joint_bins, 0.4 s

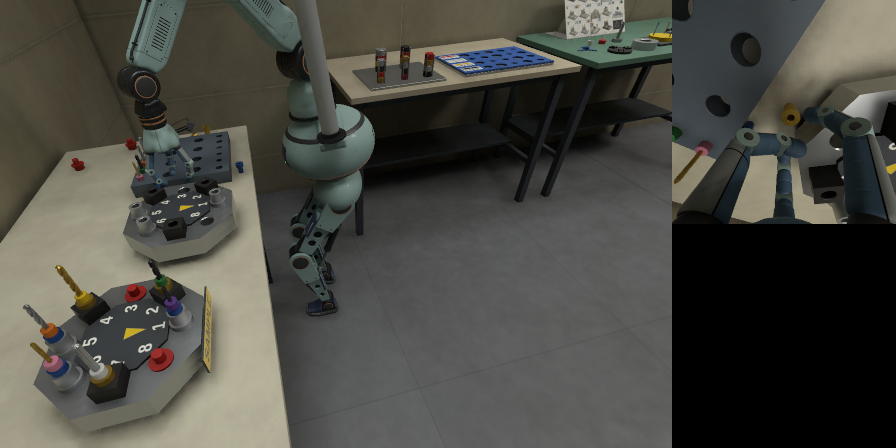R joints -39 27 108 -7 39 -61, 355 301 932, 0 1 -100, -27 96 1, 41, tips 0 17 121, 29 17 147, -29 17 147. Torso joints 287. Base. Camera -53 1188 1437, -3 -77 -63, -100 8 -5

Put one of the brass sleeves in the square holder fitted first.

128 128 128 128 128 128 86 128 133 120 128 128 128 128 128 128 128 128 128 128
